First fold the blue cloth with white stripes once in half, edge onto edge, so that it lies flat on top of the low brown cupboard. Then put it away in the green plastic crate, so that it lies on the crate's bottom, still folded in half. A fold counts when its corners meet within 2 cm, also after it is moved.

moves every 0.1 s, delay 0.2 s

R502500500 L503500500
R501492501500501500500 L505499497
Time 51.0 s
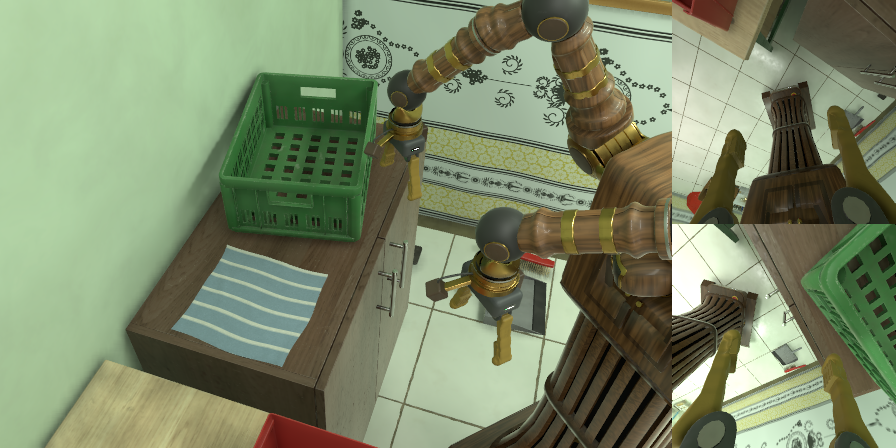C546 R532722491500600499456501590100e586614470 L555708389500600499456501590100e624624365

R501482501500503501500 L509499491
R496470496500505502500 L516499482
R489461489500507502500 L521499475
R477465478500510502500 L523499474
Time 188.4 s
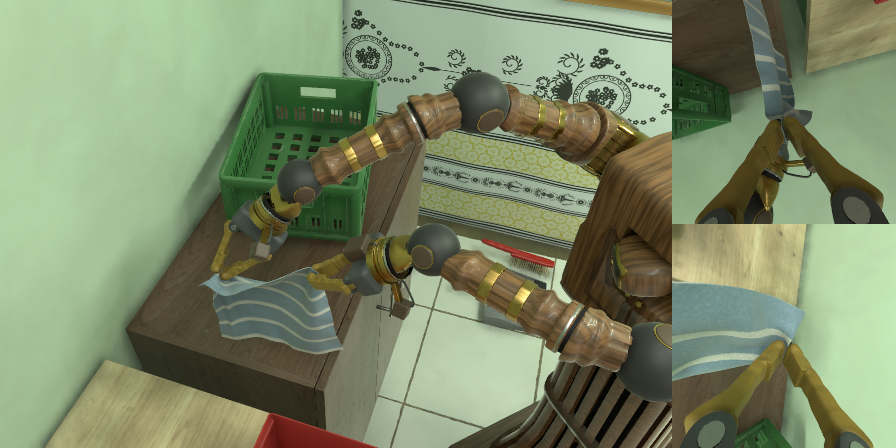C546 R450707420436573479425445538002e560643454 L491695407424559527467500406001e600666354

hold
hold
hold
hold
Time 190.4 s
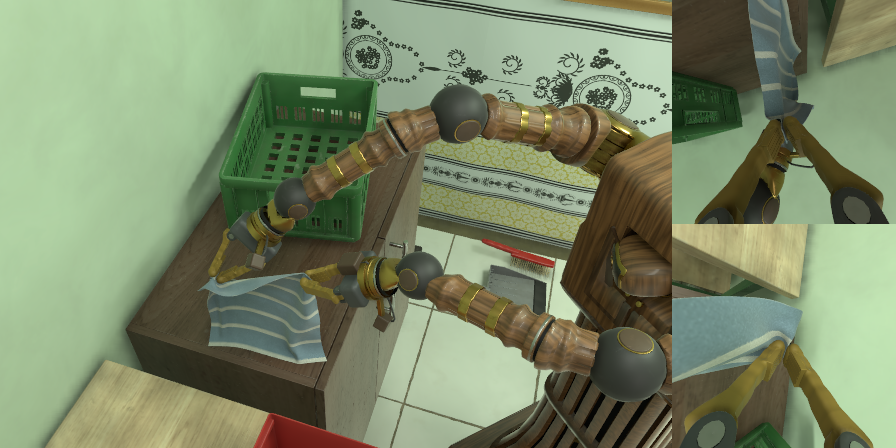C546 R445725433432571483429441537002e553652459 L487713420420549535460500408001e597679360

R512519524505501495500 L518521522502504499500
R511520523504502495500 L518522520502504499500
R511520521504502495500 L518522519502503498500
R510520519504501495500 L517522518502503498500
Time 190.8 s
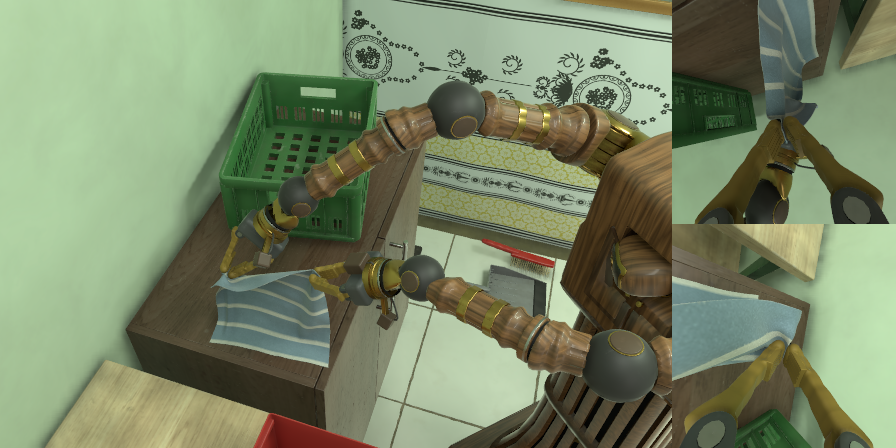C546 R448733442437577489425443535002e553653462 L491722429423549541454503411001e597684363

R510518516503501495500e490530493 L516521515502502498500e501524510
R509515513503501496500 L515518512502501499500
R507512509502501497500 L513514508
R506508507 L512510506501501499500
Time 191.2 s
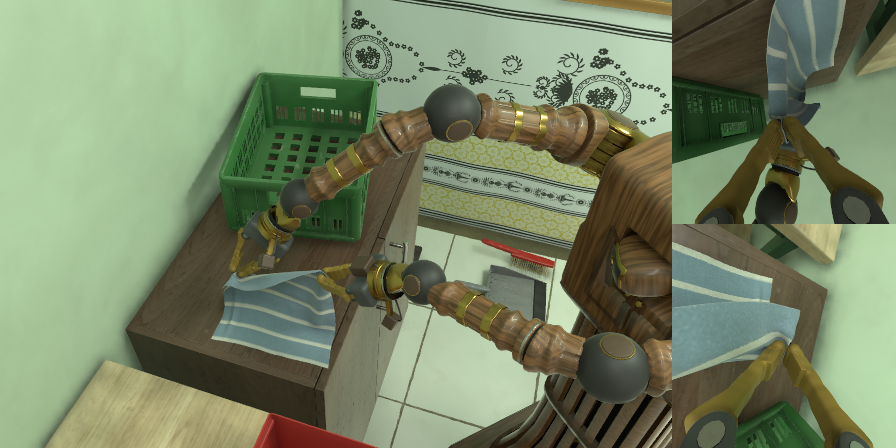C546 R451740448441581493422447533002e552655462 L494730434425549545452506413001e597690365

R505504506501500499500 L510505504
R504501504
L509500501500500500500
hold
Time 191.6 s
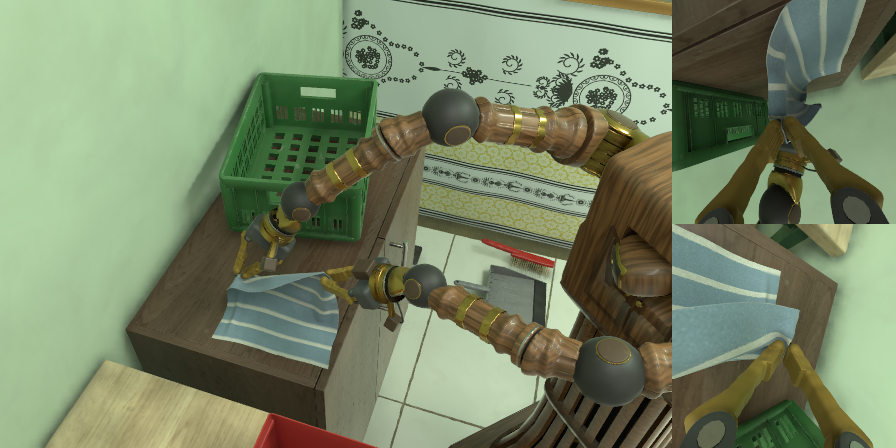C546 R452743449443582494421448533002e551656462 L494732436426549546451508413001e597692366

hold
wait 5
R503499499 L508501497
R503500497 L508504494500499499500
R503502493499500500500 L508507490500498498500
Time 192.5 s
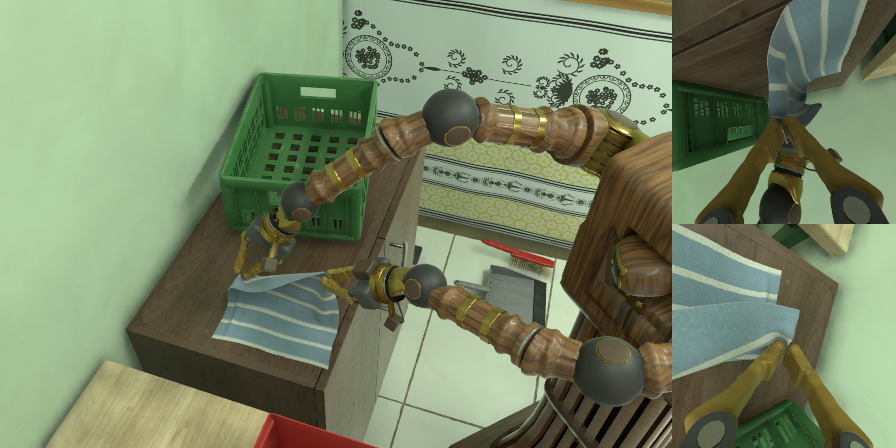C546 R452743449443582494421448532002e551656462 L495732436426549546451508413001e597692366

R502504491499500501500 L508510486500497497500
R502506489498500501500 L507512483499497496500
R503507488 L507514481500497496500
R503507487 L506514482500497496500
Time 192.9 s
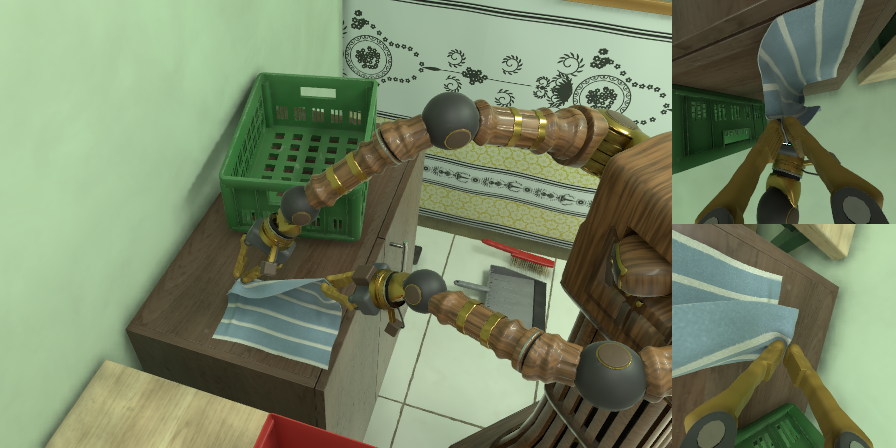C546 R452744446443582493421448533002e551658460 L494735432426551544454509412001e597693363

R503507487499500501500 L507514482500497496500
R503507488 L507514483500497495500
R502508489498500500500 L507515483501496495500
R502508489498499500500 L507515484501496495500
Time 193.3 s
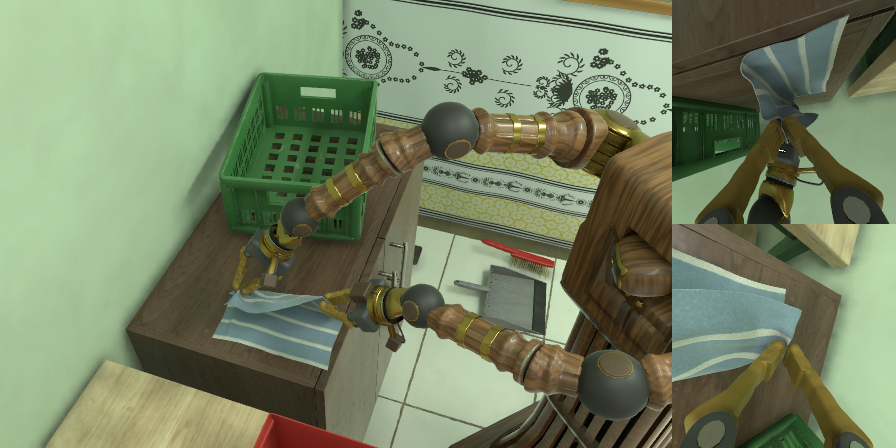C546 R452747441442581492422447533002e551661457 L494740425427555542457511410001e598694361

R503509490498499500500 L507516485501496496500
R503508491 L508515487502497496500
R504509493499500500500 L508515489502497496500
R503508495 L508514491
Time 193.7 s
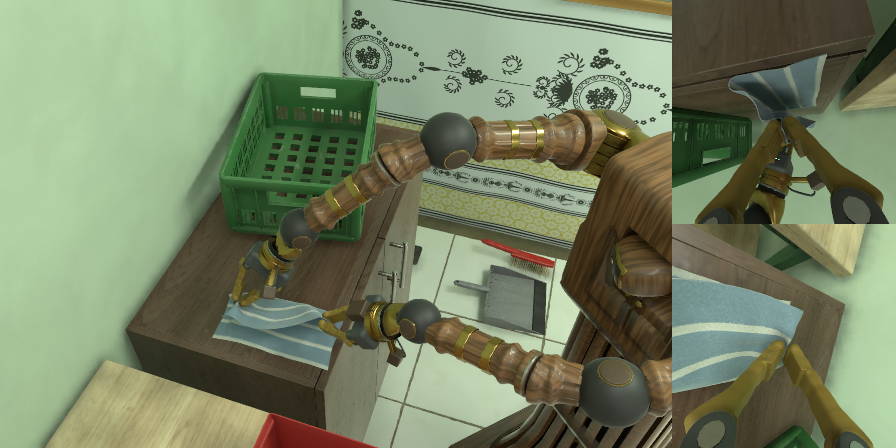C546 R451751437442581490421448534002e550665455 L493747419429558539462515409001e598697360

R503508497 L508513493501498497500
R503506499 L508510496501498498500
R504504500 L509507498
hold
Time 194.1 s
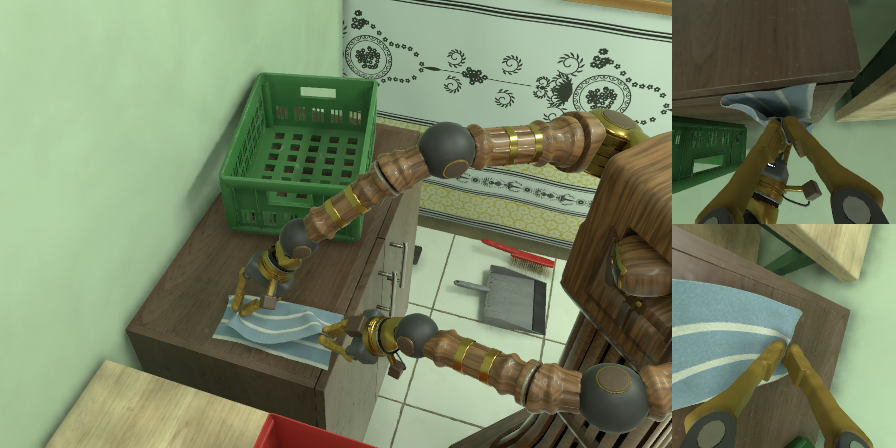C546 R451754434443581490421448534002e550668454 L493752416430560539465519408001e599700360

hold
L508497500
hold
hold
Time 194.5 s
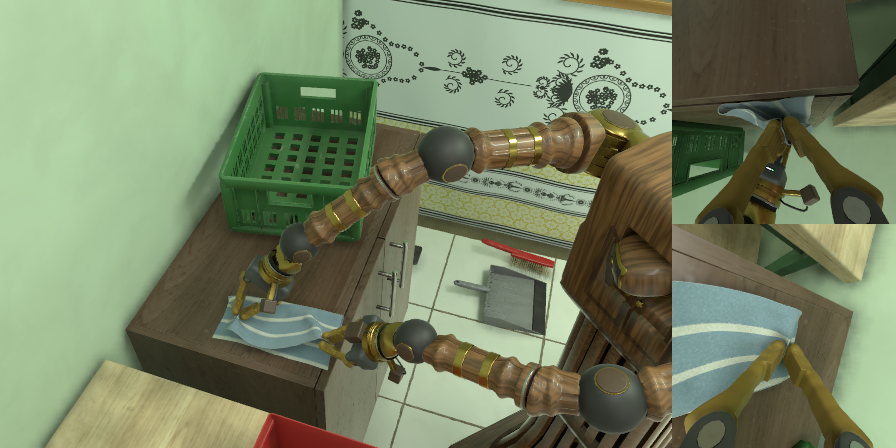C546 R451755434442581490421448534002e550669454 L493754416430561539466519408001e599701360

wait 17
L509497500
L508497499
R504500502501501500500 L508497497
R504501502502501499500 L507497495
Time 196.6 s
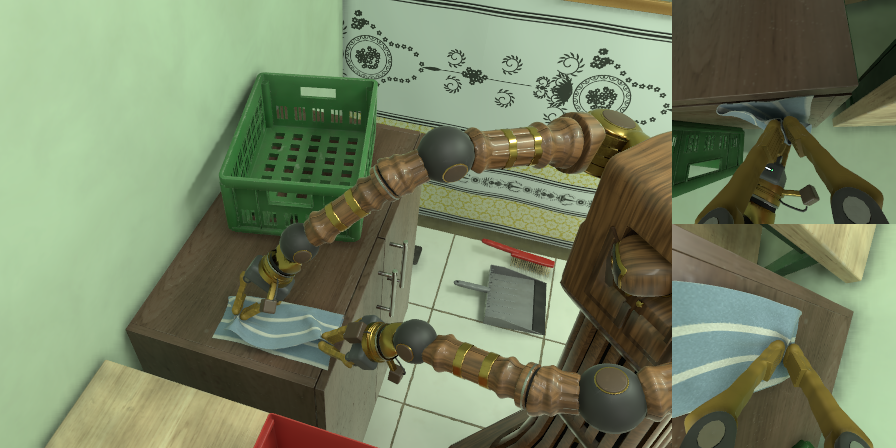C546 R451755434442581490421448534002e550669454 L493754415430561539466519408001e599701361

R504502502503501499500 L507498495
R504503502503501499500 L507499495
R506505503503501499500 L508500496
R506505503503501499500 L508501497
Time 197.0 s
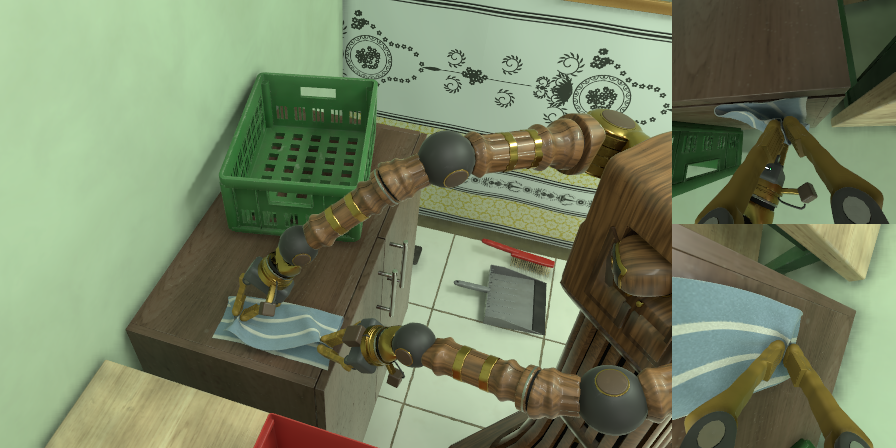C546 R451757434443582493421448533002e550671452 L492755414430561539466519408001e599702360

R506505503503501498500 L508501498
R506503503
hold
L509496500
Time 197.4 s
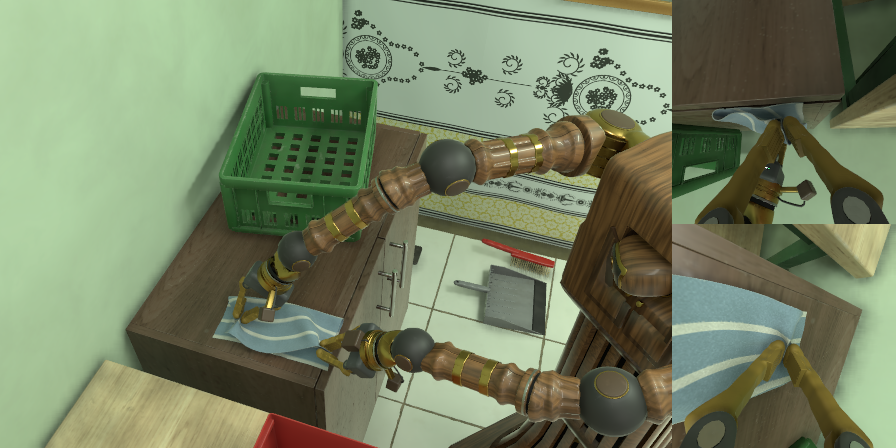C546 R451758433445583496420448532002e550673450 L492756412430561539466520408001e599703360

hold
hold
hold
hold
R507501504
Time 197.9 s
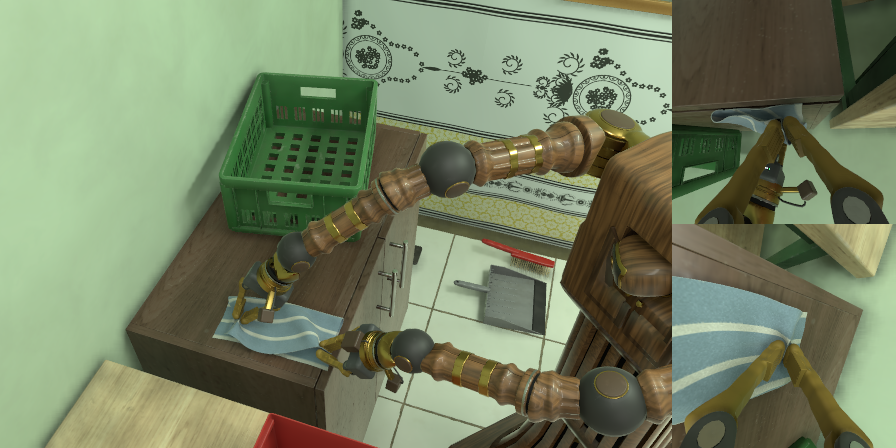C546 R451758434445583496420449532002e550673450 L492756412430561539466519408001e599703360

L510496501
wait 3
L509496500
hold
L509496500500499500510
L508496498
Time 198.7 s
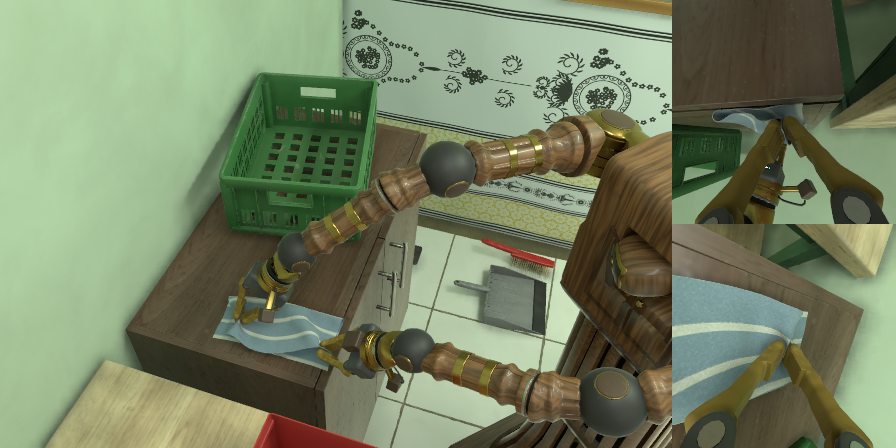C546 R451759434445583496420449532002e550673450 L492756412430561539466519408001e599703360

L508495497500500500519
L508495495
L508495496
hold
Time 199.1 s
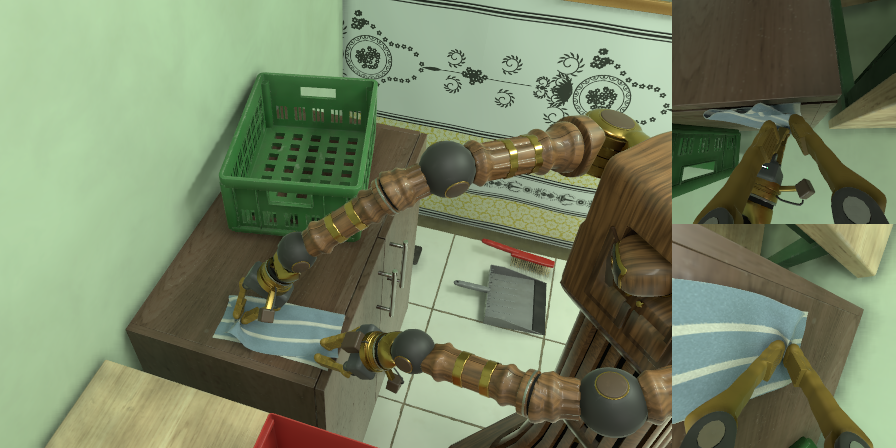C546 R451759434445583496420449532002e550673450 L492756411431561539466520408024e599703359

L510494499
L513492498
L517489496499499501503
L523486493
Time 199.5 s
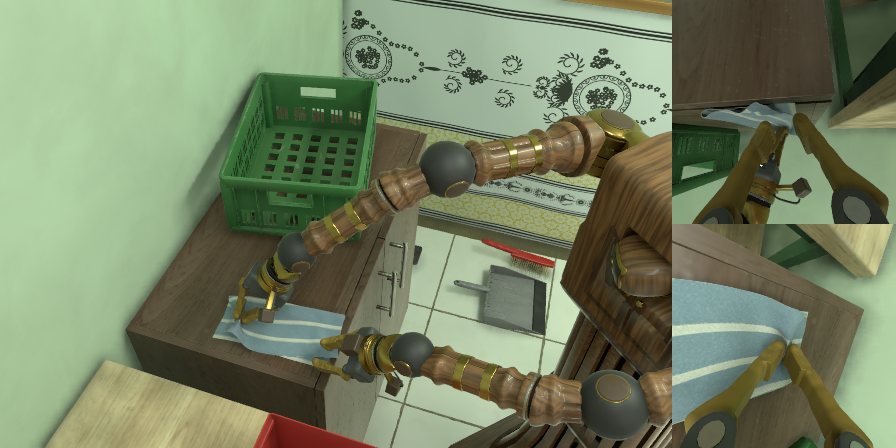C546 R451759434445583496420449532002e550673450 L492756410431561539466520408024e599702359

L527482493499499500503
L530480492
L531478494498500500500
L531477494497501501500
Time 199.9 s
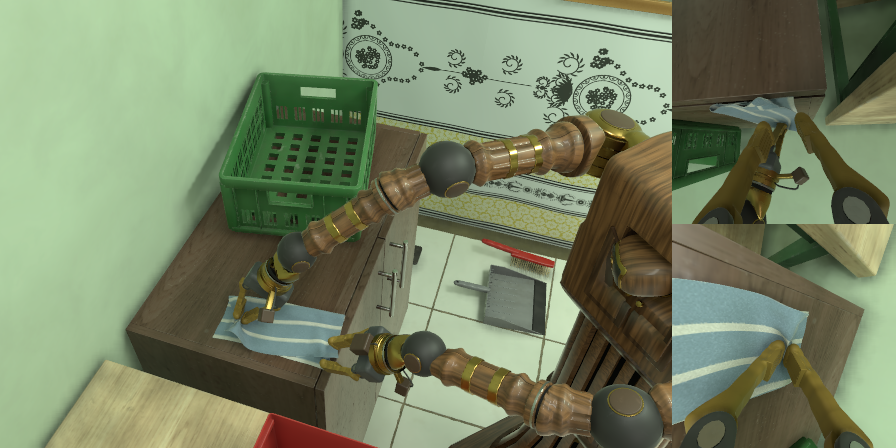C546 R451759434445583496420449532002e550673450 L497751407430560538467519408028e601697347

L530475495495501501500
L530474495493502501500
L527474496493502502500
L522478497493502501500
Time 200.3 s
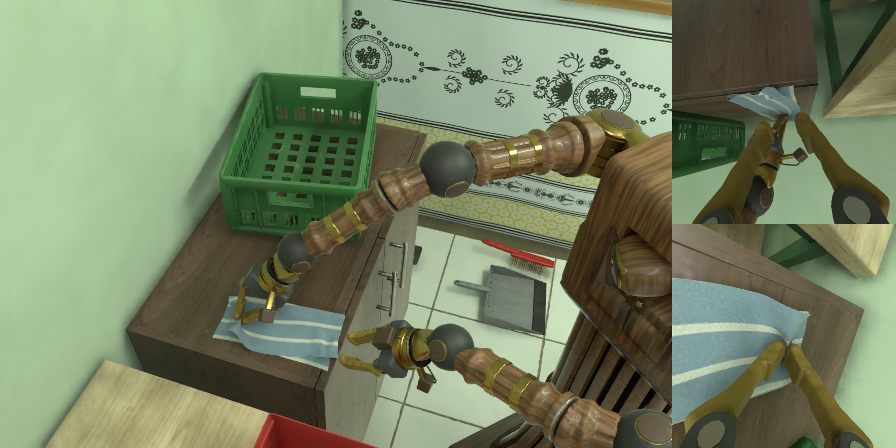C546 R451759434445583496420449532002e550673450 L505743405429560536466516407028e603693338

L517485498495501501500
hold
hold
hold
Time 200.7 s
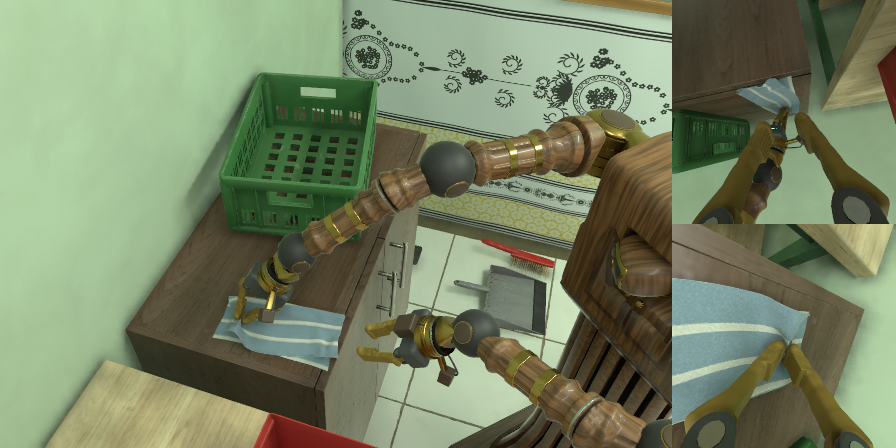C546 R451759434445583496420449532002e550673450 L513735403428561532464507407028e606686332

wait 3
L503501502
hold
hold
L503501501
hold
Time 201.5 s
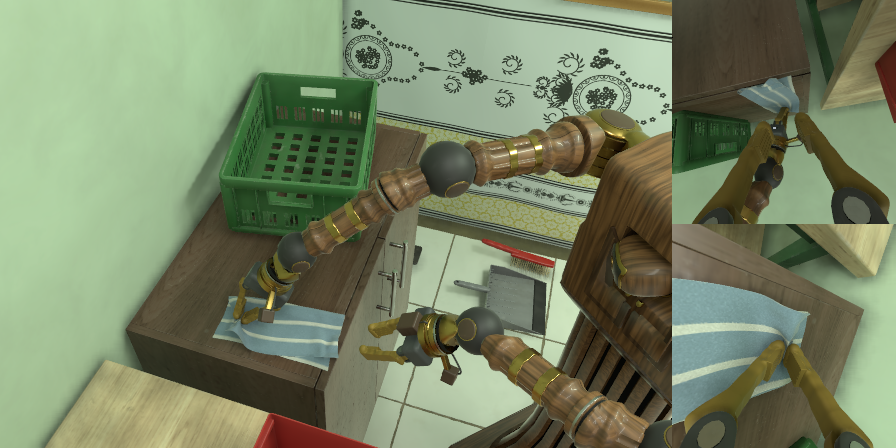C546 R451759434445583496420449532002e550673450 L513735403428561532464507407028e606686332

hold
hold
hold
hold
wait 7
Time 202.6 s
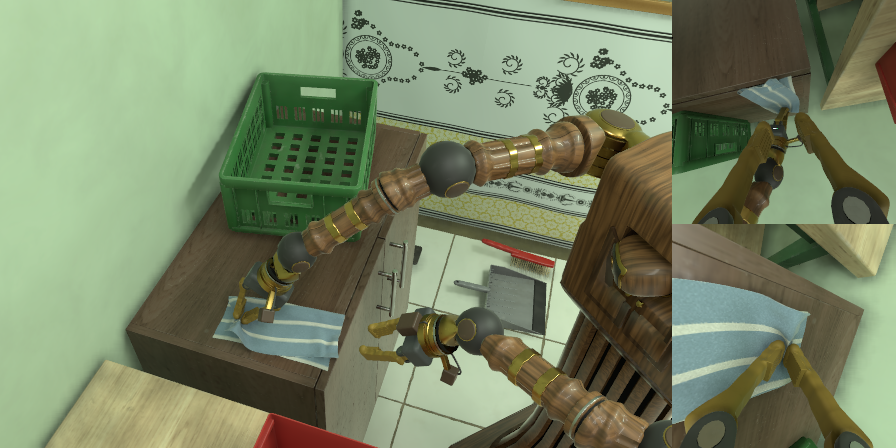C546 R451759434445583496420449532002e550673450 L513735403428561532464507407028e606686332

hold
hold
hold
hold
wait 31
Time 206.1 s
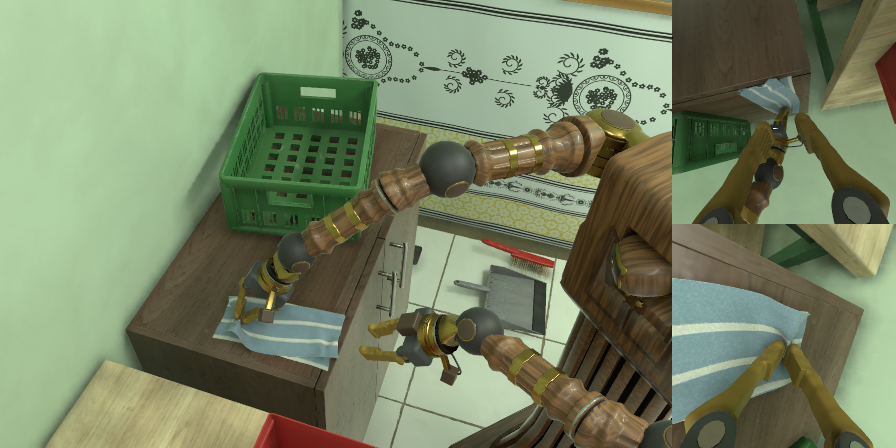C546 R451759434445583496420449532002e550673450 L513735403428561532464507407028e606686332

hold
hold
hold
hold
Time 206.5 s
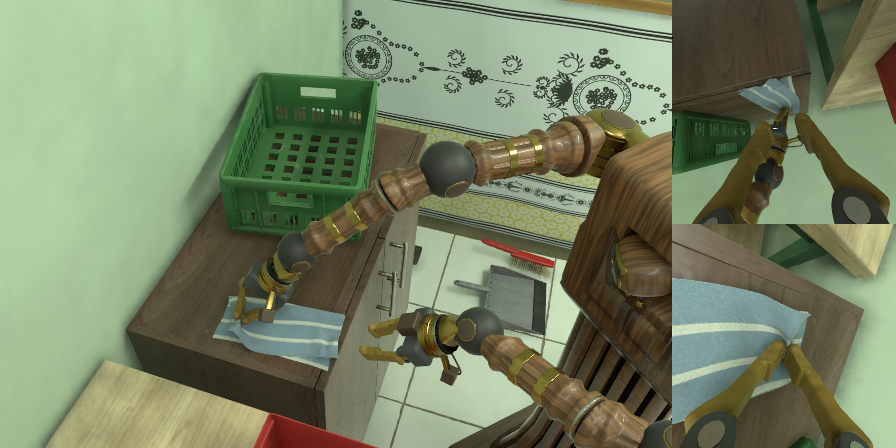C546 R451759434445583496420449532002e550673450 L513735403428561532464507407028e606686332

hold
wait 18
L503503502495504501500
L502506503490508504500
L501509504484513507500
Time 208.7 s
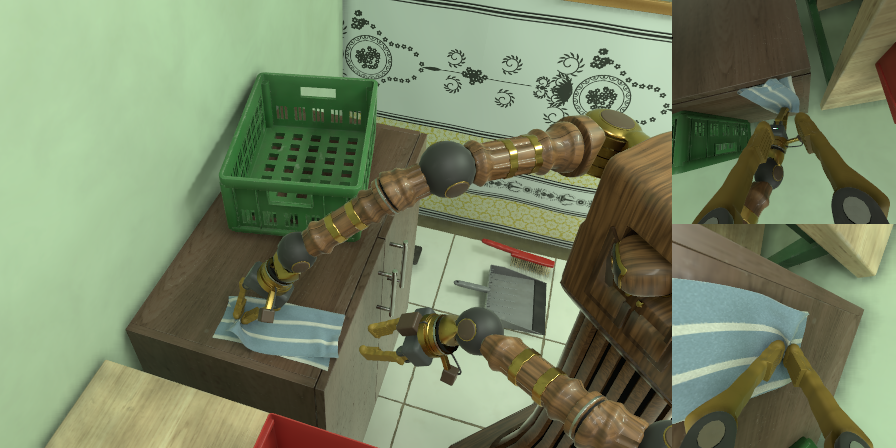C546 R451759434445583496420449532002e550673450 L513735403428561532464506407028e606686332

L501513505479517510500
L500516506473521512500
L500518507470523513497
L499519506469523514500
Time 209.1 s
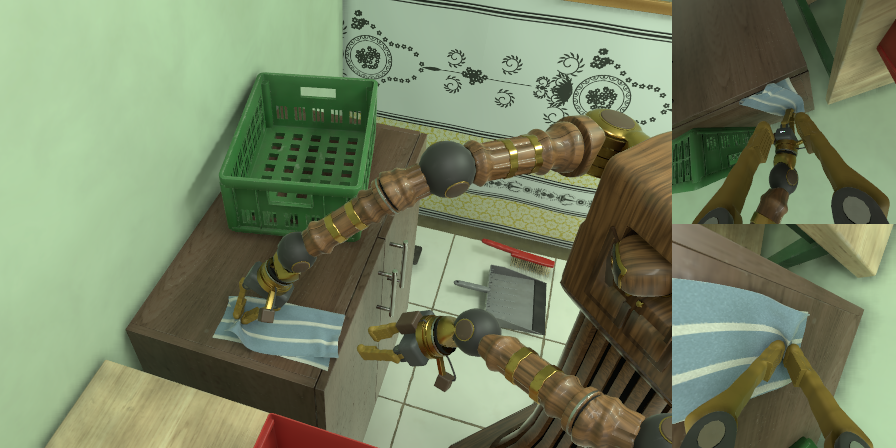C546 R451759434445583496420449532002e550673450 L512738404427561532450484415028e604684335

L499519506470523513500
L497519506471522512500
L496518506472520511500
R506500504 L496518506475518510500
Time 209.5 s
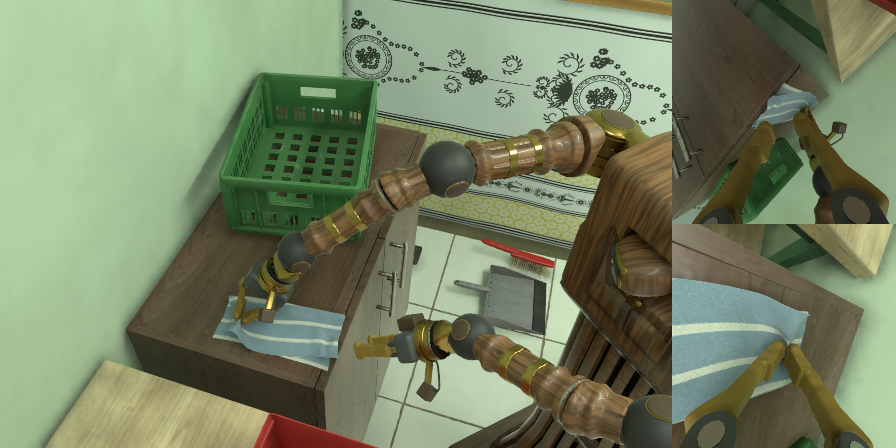C546 R451759434445583496420449532002e550673450 L511745406426560530435447445025e602682341

L496518506477517509497
L496517505479516509500
L495516506480514508500
L495516506481513507500
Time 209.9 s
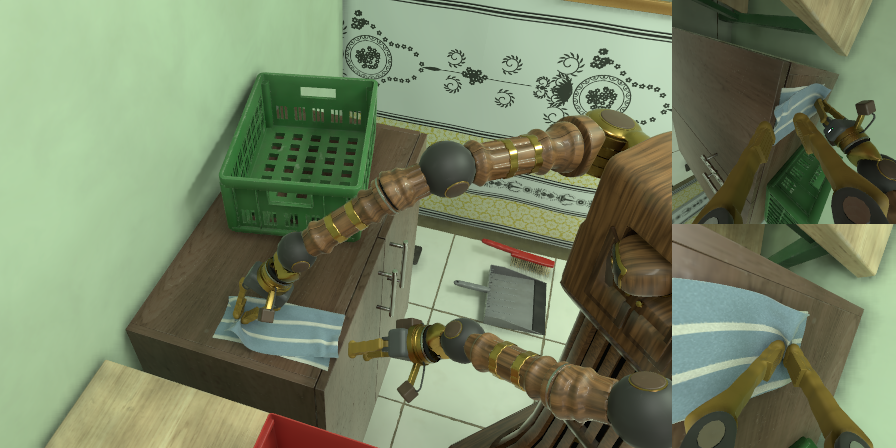C546 R451759434445583496420449532002e550673450 L508751409425559529435427479022e600682348

L494515506483512507500
L494514504485510506500
L495512503488508504500
L497509503491505503500
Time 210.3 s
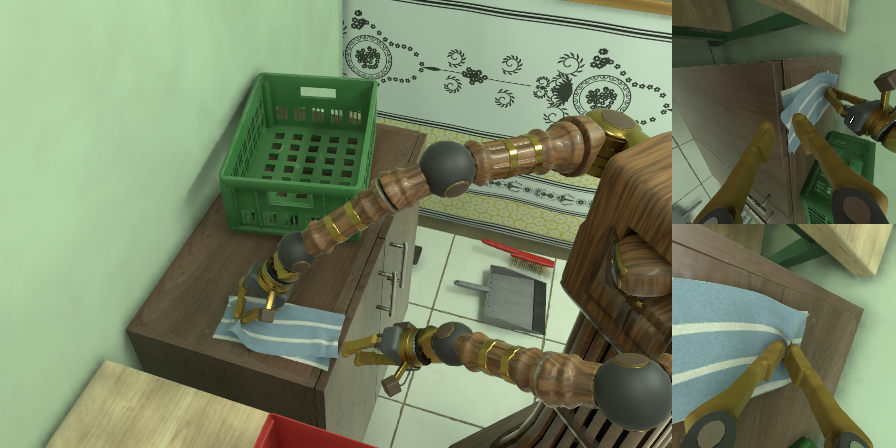C546 R451759434445583496420449532002e550673450 L505756411424558529440420504022e598683354

L498506502494504502500
hold
hold
hold
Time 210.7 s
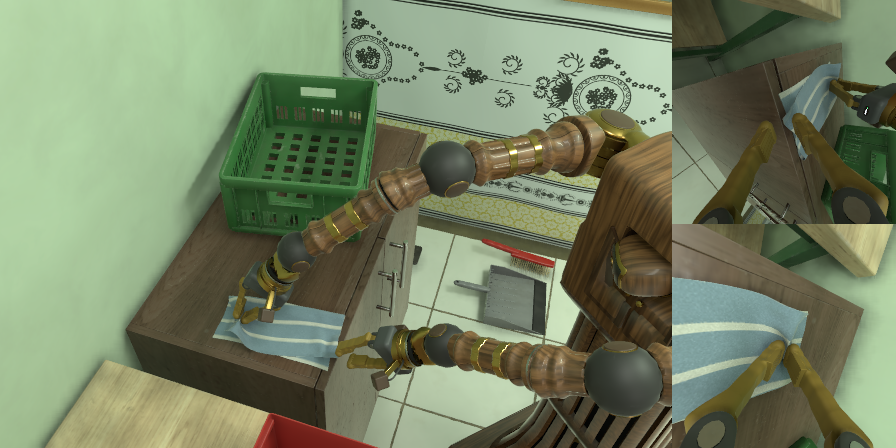C546 R451759434445583496420449532002e550673450 L502759412423558528446418520022e597685359

hold
hold
hold
L504502498
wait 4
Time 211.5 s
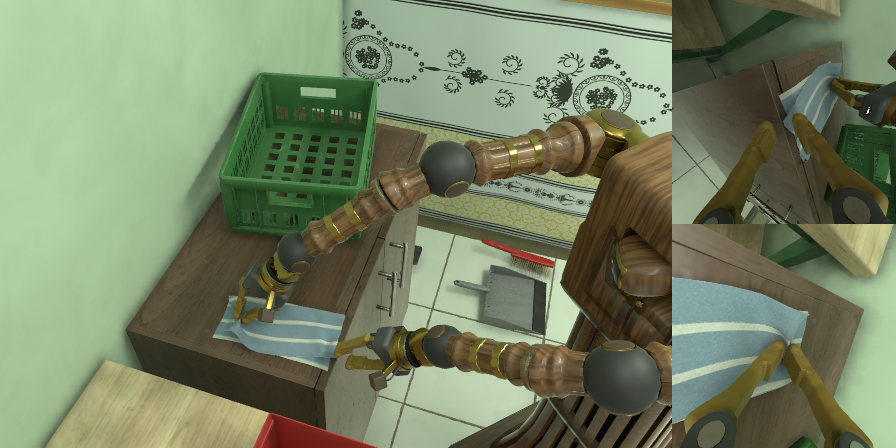C546 R451759434445583496420449532002e550673450 L502760412423558528446418520022e597685359

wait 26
L503501500
L500504500
L497508502
L497511501
L500512501
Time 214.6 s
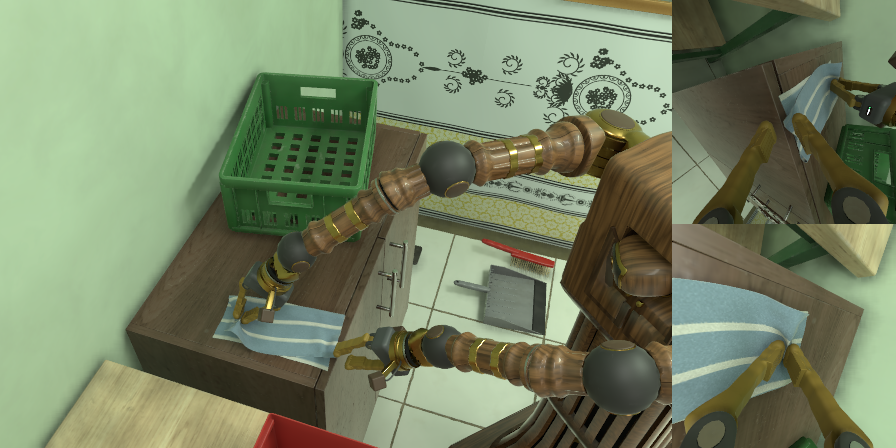C546 R451759434445583496420449532002e550673450 L501760412423558528446418520022e597685360

L502511500
L504510499
R508499503 L507508499
R509499502 L509504497
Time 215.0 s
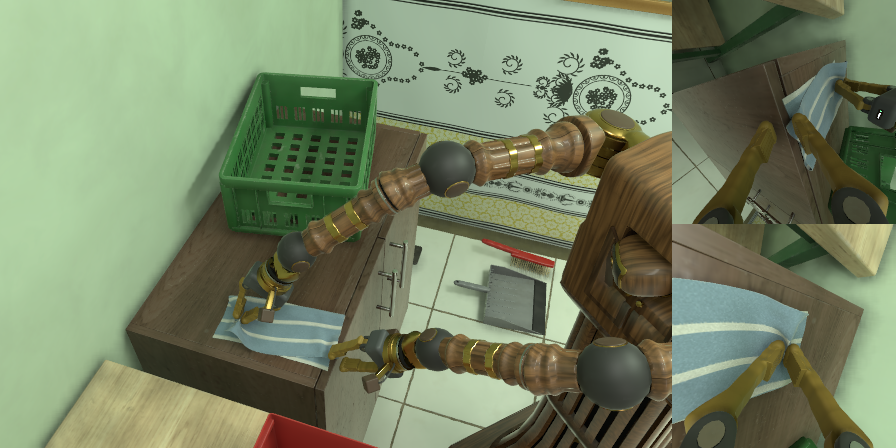C546 R451759434445583496420449532002e550673450 L499764413423558528446418520022e597690364

R510498501500500501500 L510503497
R510499500 L510501497500499500495
L507497498
L503493499500500499489
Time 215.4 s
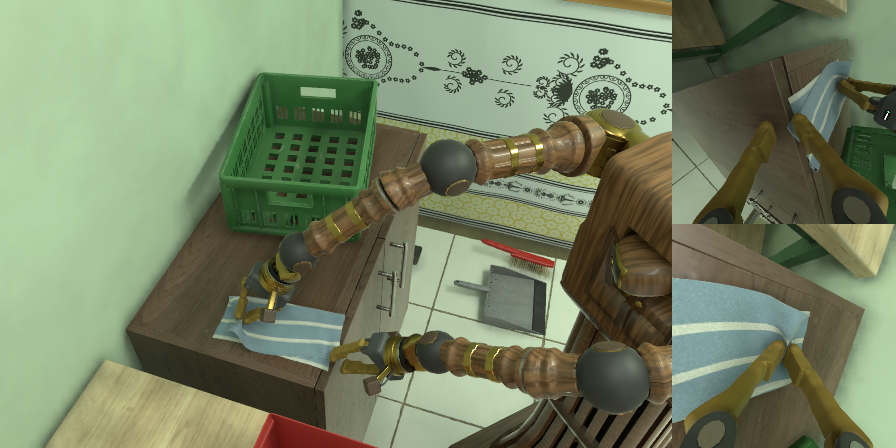C546 R453759433445583496421448532002e551671449 L500765412423557528446418520022e597691362

L500491500
L499489502
hold
L504497499
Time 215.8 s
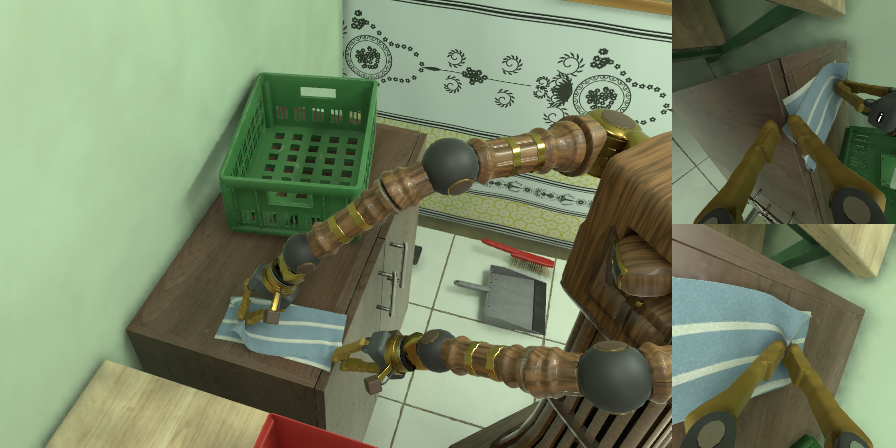C546 R453759433444583496421448532002e551671449 L500763412423558528446418520011e597689362

hold
L506501498499499500489
hold
hold
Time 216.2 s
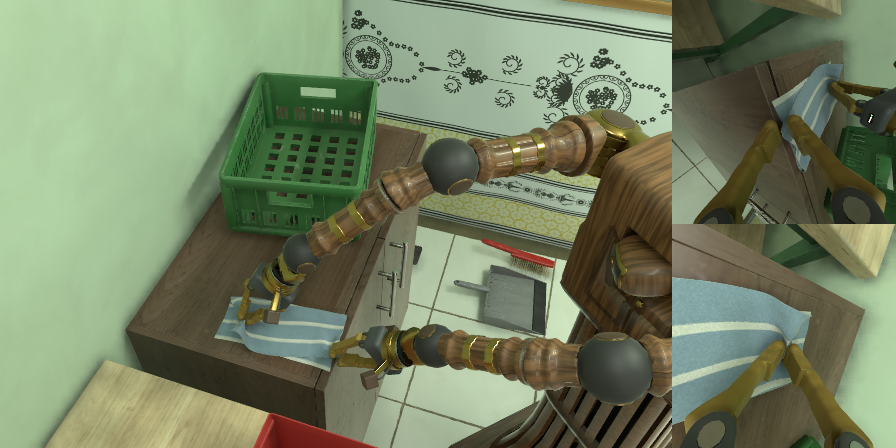C546 R453759433444583496421448532002e551671449 L499761413423558529446418520011e597687364

hold
L505502499
hold
hold
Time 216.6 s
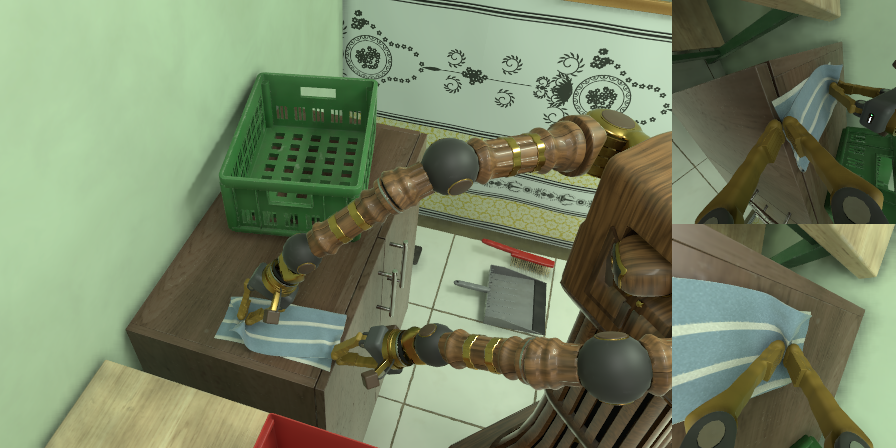C546 R453759433444583496421448532002e551671449 L499761413423558528446418520001e597686364

hold
hold
hold
R503497502
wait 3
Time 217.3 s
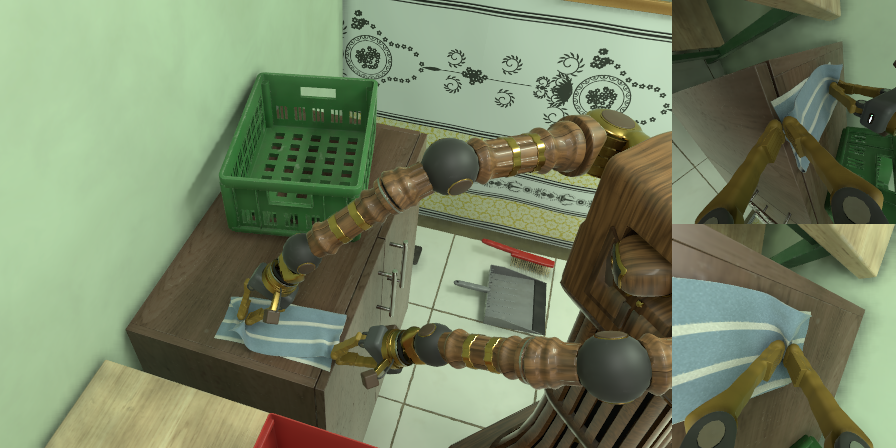C546 R453759433444583496421448532002e551671449 L498761413423558528446418520001e597687364

hold
L506501498
hold
hold
hold
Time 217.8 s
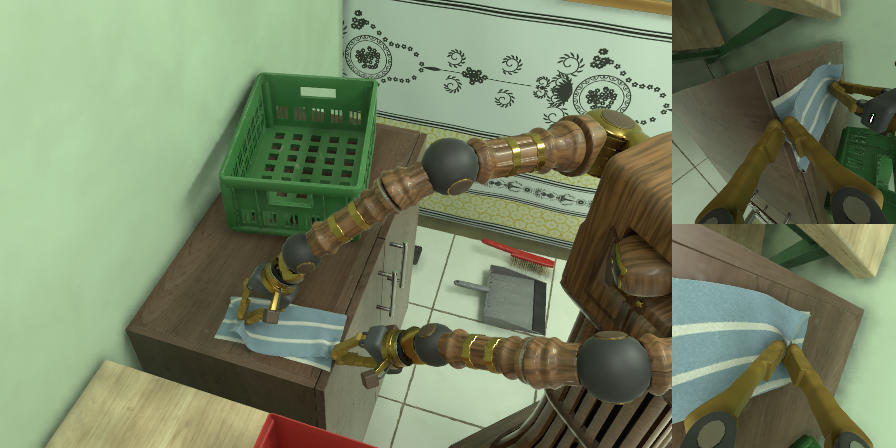C546 R453758433444583496421448532002e551671449 L498761413423558528446418520001e597687364

hold
hold
hold
hold
